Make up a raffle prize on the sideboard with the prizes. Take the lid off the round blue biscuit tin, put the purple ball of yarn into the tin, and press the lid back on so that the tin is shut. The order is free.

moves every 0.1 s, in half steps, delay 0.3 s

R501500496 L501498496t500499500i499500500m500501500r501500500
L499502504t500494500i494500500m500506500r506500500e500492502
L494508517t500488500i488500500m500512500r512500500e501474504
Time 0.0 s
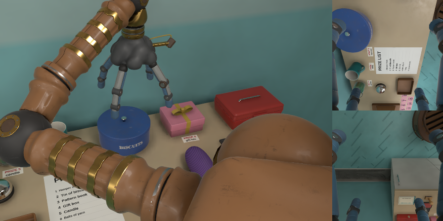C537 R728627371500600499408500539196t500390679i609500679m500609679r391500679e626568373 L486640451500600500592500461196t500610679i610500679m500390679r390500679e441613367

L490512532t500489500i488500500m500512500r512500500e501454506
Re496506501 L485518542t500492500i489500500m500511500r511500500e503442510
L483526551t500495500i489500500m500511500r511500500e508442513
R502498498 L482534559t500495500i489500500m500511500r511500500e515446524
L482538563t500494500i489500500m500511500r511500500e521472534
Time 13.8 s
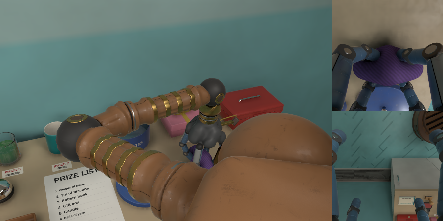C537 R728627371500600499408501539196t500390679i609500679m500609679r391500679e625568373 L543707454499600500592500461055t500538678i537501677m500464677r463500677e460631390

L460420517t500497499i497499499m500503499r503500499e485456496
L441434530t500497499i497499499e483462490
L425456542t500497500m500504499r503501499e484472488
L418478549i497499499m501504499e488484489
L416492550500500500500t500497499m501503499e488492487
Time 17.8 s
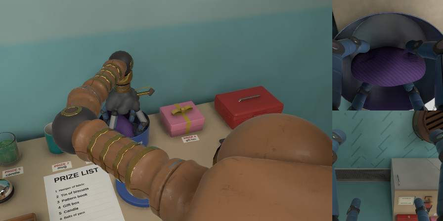C537 R728627371500600499408501539196t500390679i609500679m500609679r391500679e626568373 L472710495500600500592500461100t500561679i559500679m500441679r440500679e459626391

L499492496
L499486496
L499472496
L501460496t500498500i498500500m500501500r502500500
L501440496t500493500i492500500m500508500r508500500
L503426490t500489500i488500500m500511500r512500500e494464501
L512422470t500489500i488500500m500511500r512500500e480460483
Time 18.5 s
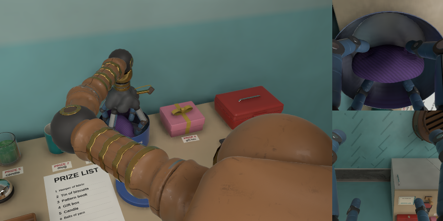C537 R728627371500600499408501539196t500390679i609500679m500609679r391500679e625568373 L471706494499600500592501461101t500560679i560500679m500440679r440500679e458624390

L525430444t500489500i488500500m500511500r512500500
L532456421t500489500i488500500m500511500r512500500
L536486406t500489500i488500500m500511500r512500500
L539500398t500489500i488500500m500512500r513500500e462512439
L543500395t500490500i493500500m500512500r506500500e466510440
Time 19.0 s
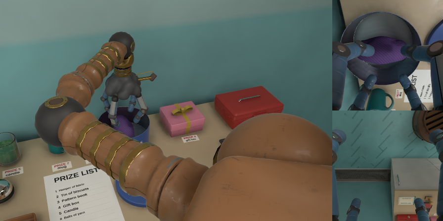C537 R728627371500600499408501539196t500390679i609500679m500609679r391500679e626568373 L474690488499600501592501461074t500546679i546500679m500452679r454500679e452617385

L543500397t500495500i495500500m500505500r506500500e470510443
L543504401t500497500i496500500m500505500r504500500e475514447
L543506401t500498499i494500498m500504498r507500498e479516450
L541508402t500499500i498500500m500502500r502500499e481516450
L537522416t500498500i497500499m500503499r504500499e486522457
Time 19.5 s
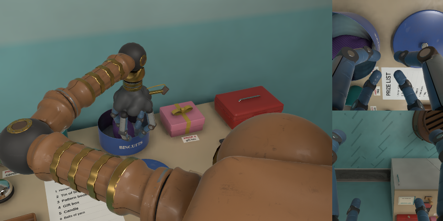C537 R728627371500600499408501539196t500390679i609500679m500609679r391500679e626568373 L486688459499600501592502461042t500530679i532500679m500468679r469500679e439619363

L530540437t500495498i493500497m500507497r507500497e494532471
L517544463t500500501i501500501m500500501r498500501e500530486
L508538483i503500501e504524497
L503522494t500503501r495500502
hold
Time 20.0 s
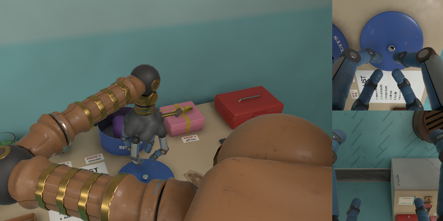C537 R728627371500600499408500539196t500390679i609500679m500609679r391500679e626568373 L495695438499600501592501461032t500526677i524500677m500475677r476500677e436625351

hold
hold
L502512498
L500530500
L500540500
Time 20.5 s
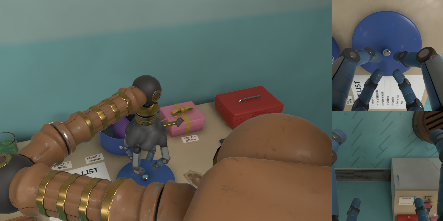C537 R728627371500600499408501539196t500390679i609500679m500609679r391500679e626568373 L495699438500600500592500461038t500529679i529500679m500472679r472500679e436626351

L500542500
L502542500e506520503
L500536500t500498500i498500500m500503500r503500500e504514503
L500524500t500495500i496500500m500506500r505500500
L500516498i496500500r505500500
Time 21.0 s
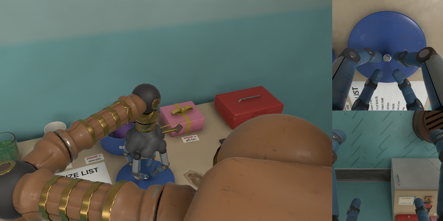C537 R728627371500600499408501539196t500390679i609500679m500609679r391500679e626568373 L495707438500600499592500461038t500529679i529500679m500472679r472500679e437631351

L500506498t500495500i495500500m500506500r505500500
Lt500495500i495500500m500506500r505500500
Lt500495500i495500500m500506500r506500500
Lt500495500i495500500m500506499r506500500
L502498498t500501500i495500500m500507499r506500499
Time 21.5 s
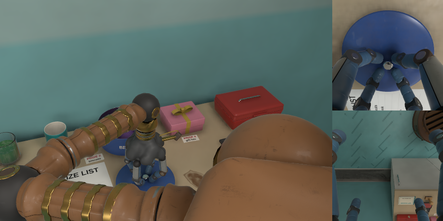C537 R728627371500600499408501539196t500390679i609500679m500609679r391500679e626568373 L495714439500600500592500461027t500524679i525500679m500477679r477500679e438634351

Li495500500m500502499r501500499
Lt500495498i496500498m500506497r506500497
Lt500489496i488500493m500513493r514500493
Lt500488495i485500491m500516491r517500491
hold
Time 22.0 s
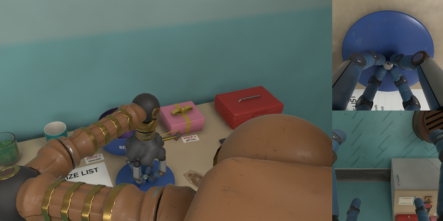C537 R728627371500600499408501539196t500390679i609500679m500609679r391500679e626568373 L495714439500600500592500461019t500521679i519500680m500483680r481500680e438634351

L502496498i486500492m500516490
L502484498
L502468498t500490494m500516491
L500450498
L502436498t500489494m500516491r517499490e495468509
L500422502502500500500t500487493i484500490m500518489r519499489e493458509
L497414506502500502500t500486492i482500489m500520488r521500487e493454511
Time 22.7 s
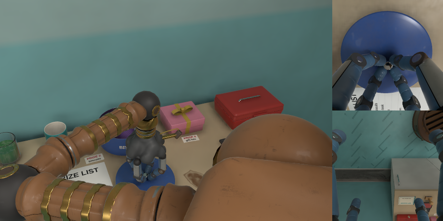C537 R728627371500600499408501539196t500390679i609500679m500609679r391500679e626568373 L495710439500600500592500461015t500519679i518500679m500484679r483500679e437632351

L489416526504500501500t500485492i481500489m500521487r522500487e499456520
L484426547504500501500e507460535
L475452566502500502500e512472543
L468476579504500501500e519484550
L463492586504500501500e521494550
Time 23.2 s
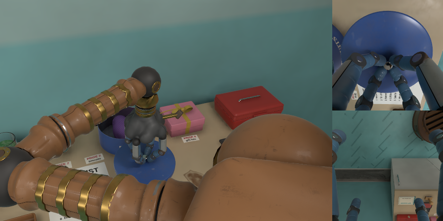C537 R728627371500600499408501539196t500390679i609500679m500609679r391500679e626568373 L494691442499600502592502460015t500518679i518500678m500484679r483500679e436622353

L461498588506500503500e526498555
L463502584506500503500e525496551
L468504577506500503500
L473504568506500503500
L479504557506500503500
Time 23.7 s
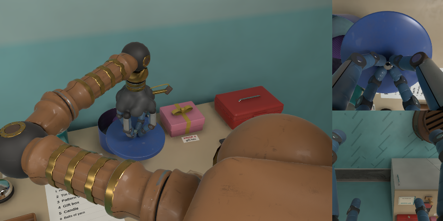C537 R728627371500600499408501539196t500390679i609500679m500609679r391500679e625568373 L484685466498600505592504461015t500518679i518500678m500484679r483500679e442617368

L483500541507500505500
L487498526506500503500i482499489r521499487
L493496511
hold
L499498496502500502500
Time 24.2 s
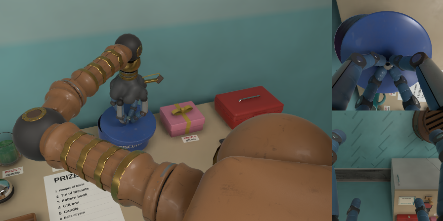C537 R728627371500600499408501539196t500390679i609500679m500609679r391500679e626568373 L478686482496600508592507461015t500518679i518500678m500484679r483500679e446617376

L499498496
L500498498
L495504509500500498500
L490514519499502494500
L489518524499502492500e517510524
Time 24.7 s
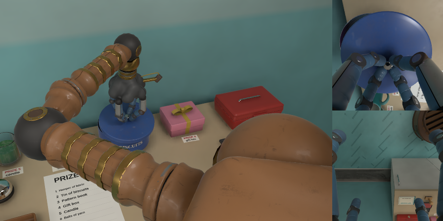C537 R728627371500600499408501539196t500390679i609500679m500609679r391500679e626568373 L476686484495599511592509461015t500518679i518500678m500484679r483500679e446617376

L491518521497500492500
L492512517
L494508513t500485491i483499490m500520488
L495502509
L497500506
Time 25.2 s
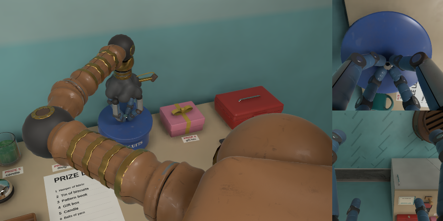C537 R728627371500600499408501539196t500390679i609500679m500609679r391500679e626568373 L474690489501600508592503460015t500518679i518500678m500484679r483500679e449619380

L497498506
L499498504
L499502504496500499500
L499506504489500495500
L501510504487500494500
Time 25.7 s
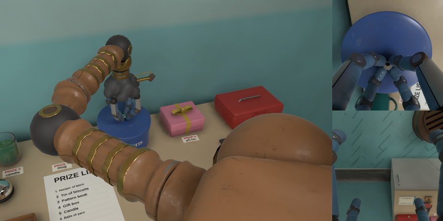C537 R728627371500600499408501539196t500390679i609500679m500609679r391500679e626568373 L472692493501600508592502460015t500518678i518499678m500484679r483499679e452620383

L500514502487500496500
L500514498
L502510498
L501508496
L502512498
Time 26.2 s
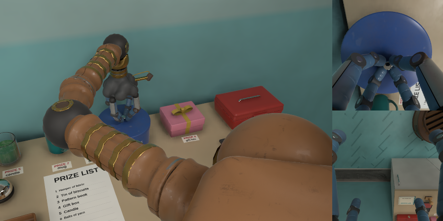C537 R728627371500600499408501539196t500390679i609500679m500609679r391500679e626568373 L472696494505600498592495460015t500518678i518499678m500483679r483499679e457621390

L502512498
R500500500 Lt501486492i483498491m500521488
hold
hold
L502510498t501489494i487499493m500516491r516499491
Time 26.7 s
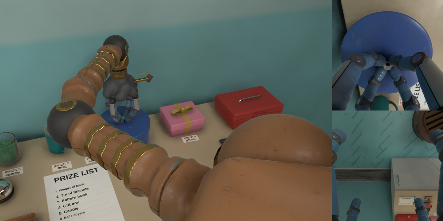C537 R728627371500600499408500539196t500390679i609500679m500609679r391500679e625568373 L472697494505600499592495460015t500517678i518499678m500483679r483499679e458622390

L502508498t500496498i495500498m500506497r506500497
L502506498t500501500i501500500m500499500r499500500
Lt500501500i501500500m500499500r499500500
L501504496t500502500i502500500m500498500r499500500
L501502496t500502500i502500500m500497501r498500500
L502496498t500505500i506500500m500492501r493500500
L502490498t500512500i511500500m500484501r485500500
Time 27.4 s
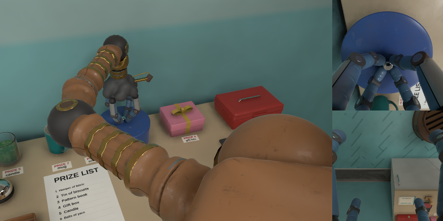C537 R728627371500600499408501539196t500390679i609500679m500609679r391500679e625568373 L472697494505600498592495460018t500520679i519499679m500482678r481499679e458622390

L501476496t500516500i516501500m500478500r482500500e503484508
L499462494500500502500t500517500i518501500m500481500r482500500
L501448492t500517500i519501500m500483500r483500500
L504440487500500502500t500517500i519500500m500484500r483500500
L511436476t500512500m500488500r487500500
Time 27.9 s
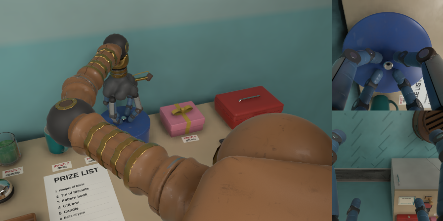C537 R728627371500600499408501539196t500390679i609500679m500609679r391500679e625568373 L472694494504600498592495460050t500535679i533500678m500465679r466500678e457618390

L513434462501500504500e482468484
L513444458e479470477
L513460458500500502500e483482482
L512474466e490492489
L511480478500500502500
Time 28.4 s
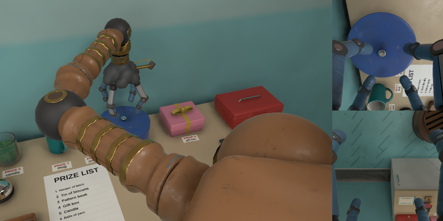C537 R728627371500600499408501539196t500390679i609500679m500609679r391500679e625568373 L473679490502600499592498460088t500554679i553500678m500447679r447500678e453612386

L506490487
L505496493
hold
hold
hold
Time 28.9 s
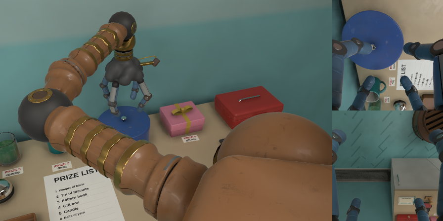C537 R728627371500600499408501539196t500390679i609500679m500609679r391500679e625568373 L476673482500600500592500460089t500555679i554500678m500446679r446500678e449609381

hold
hold
hold
hold
hold
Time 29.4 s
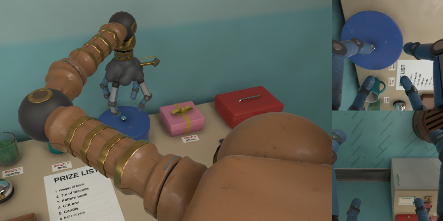C537 R728627371500600499408501539196t500390679i609500679m500609679r391500679e625568373 L476673482500600500592500460089t500555679i554500678m500446679r446500678e449609381

hold
hold
hold
hold
hold
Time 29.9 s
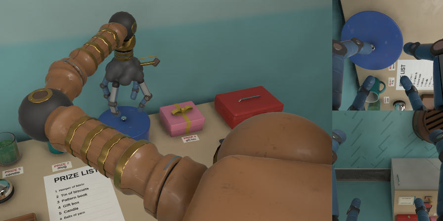C537 R728627371500600499408501539196t500390679i609500679m500609679r391500679e625568373 L476673482500600500592500460089t500555679i554500678m500446679r446500678e449609381

done
